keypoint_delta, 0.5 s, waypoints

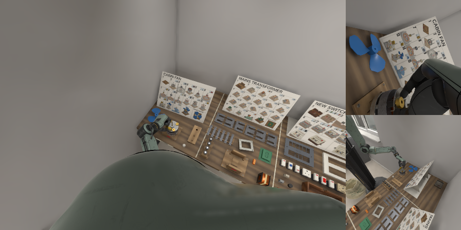R -43 898 480, 46 89 5, 15 -13 98, 13, tips 19 34 149, 20 79 150, 8 53 86, -13 48 77. Base. Head -17 57. Camera 1001, 0 84 54, 100 0 0

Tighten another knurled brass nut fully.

R500500500502499515497502490t502508499i501492499m500500502r500500502 B500500500
